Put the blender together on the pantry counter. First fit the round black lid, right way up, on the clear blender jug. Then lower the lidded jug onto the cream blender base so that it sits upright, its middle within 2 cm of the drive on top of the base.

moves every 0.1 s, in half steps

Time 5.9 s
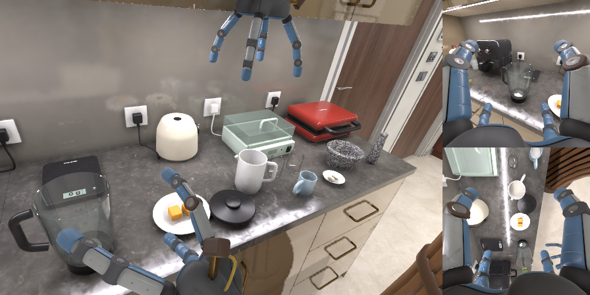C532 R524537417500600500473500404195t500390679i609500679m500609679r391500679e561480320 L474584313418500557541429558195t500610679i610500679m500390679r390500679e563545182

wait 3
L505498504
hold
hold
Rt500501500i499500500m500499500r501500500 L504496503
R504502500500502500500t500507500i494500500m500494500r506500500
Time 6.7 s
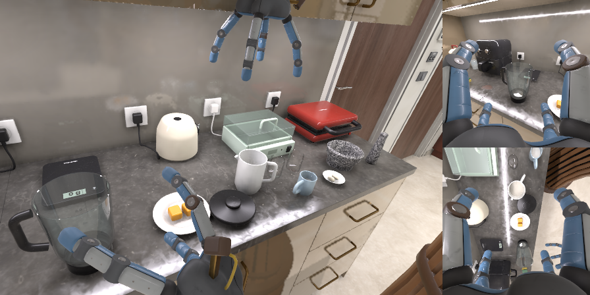C532 R524537417500600500473500404195t500391679i609500679m500609679r391500679e561480320 L474584314418500557541429558195t500610679i610500679m500390679r390500679e563545182

R503504496500504500500t500512500i488500500m500488500r512500500
R503506494500504500500t500511500i489500500m500489500r511500500
R503508492500506500500t500508500i489500500m500489500r511500500
R503510489500508500500t500505500i489500500m500489500r511500500
R503514489498508501500t500505500i489500500m500489500r511500500
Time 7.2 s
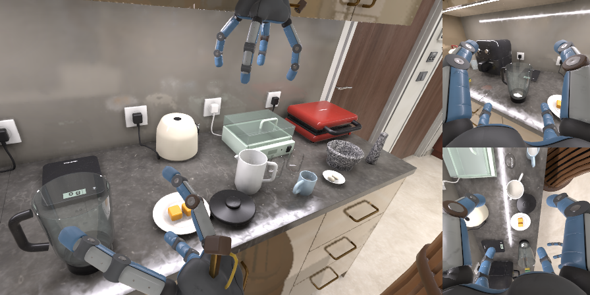C532 R524540414501600500468500405166t500406679i592500679m500592679r408500679e562482318 L474584314418500557541429558195t500610679i610500679m500390679r390500679e563545182

R502516487498508501500t500506500i489500500m500489500r511500500
R502518487500510500500t500507500i489500500m500489500r511500500
R503520485500512500500t500508500i489500500m500489500r511500500
R504524482500512500500t500508500i489500500m500489500r511500500
R504526482500514500500t500509500i489500500m500489500r511500500
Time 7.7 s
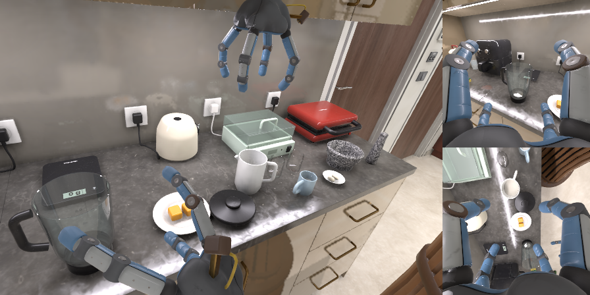C532 R524545410500600500458500409138t500417679i574500679m500574679r426500679e564487315 L474584314418500557541429558195t500610679i610500679m500390679r390500679e563545182

R502526483501516502500t500509500i488500500m500488500r512500500
R502528483501514502500t500509500i488500500m500488500r512500500
R502530483498514501500t500509500i488500500m500488500r512500500
R502532483498516501500t500511500i487500500m500487500r513500500
R501534486500518500500t500512500i488500500m500488500r512500500
